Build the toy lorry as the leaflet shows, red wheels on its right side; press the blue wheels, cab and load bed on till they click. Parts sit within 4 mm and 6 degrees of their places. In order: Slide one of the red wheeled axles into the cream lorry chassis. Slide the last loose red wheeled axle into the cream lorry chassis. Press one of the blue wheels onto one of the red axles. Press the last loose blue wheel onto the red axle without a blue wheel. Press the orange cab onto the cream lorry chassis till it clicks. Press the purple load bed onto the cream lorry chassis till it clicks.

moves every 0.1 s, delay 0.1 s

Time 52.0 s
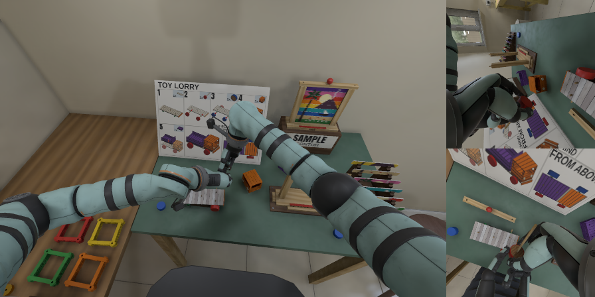C550 R499638339458559431526580553020t513518605i512562606m505538554e555591295 L498639337506573568401499510014t513479604i513441605m506463556e404599288 E506549

Rm500499506
Rt499493500m500499506 Lt500493499i501508499m500499499
Rt499494500 Lt500491498i501509498m500499499
Rt498494500m500500502 Lt500490498i501510498m500499499
Rt498494500 Lt501488497i502511497
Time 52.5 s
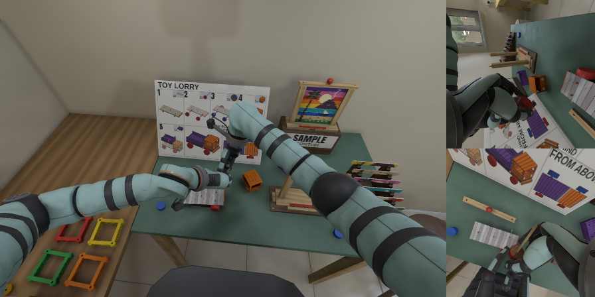C550 R499639339458559431526580553028t514512605i512569606m505536561e555591295 L498639336506573568401499510015t512479604i513442605m505462554e404599288 E506549

Lt501487497i502512497
Li502513496
R503495502t498494500
R506492505t498494499
R511487509 Lt502486497
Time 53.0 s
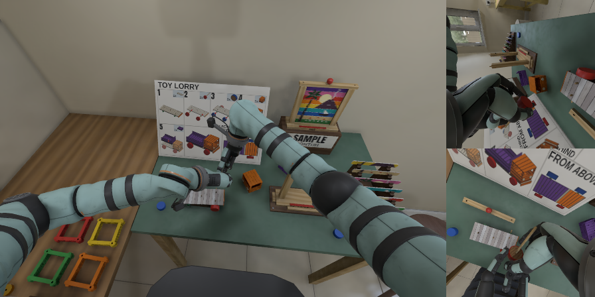C550 R499638340458559431526580553031t514509605i512569606m505536562e555591295 L498639336506573568401499510014t512479604i513443605m506462553e404599288 E506549

R516484513
R518485510502498500500t499501500 L500501496t501490498i500508498m500500499
R516489505504494501500t500504501 L499503492499500500500t501494499i500505499
R504498499509489502500t501504501 L493508484498500500500m500501500
R491507494513484502500t501503500i500497499 L485513477495499500500m500501501
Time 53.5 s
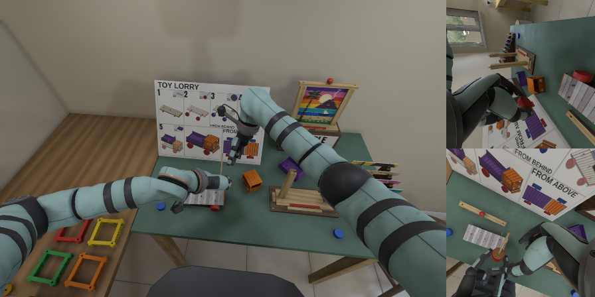C550 R507632345462562432522578559032t512508604i512569606m505536562e558587298 L497640334506574567401499510015t513479605i513442605m506462553e403599286 E506549

R483512492515480502500t500504500i500495500 L476516470489498500500m500501502
R481513492516479502500t500504500i500495500 L469518465484498500500
R482512493516479503500t500504500i500495500 L466518464480498501500t500493498i501507498
R483511493517478503500t500504500i500494500 L466517464477498502500t500491498i501509498m500499499
R485511493517479503500t500504500i500494500 L469521467477498502500t500490498i501510498
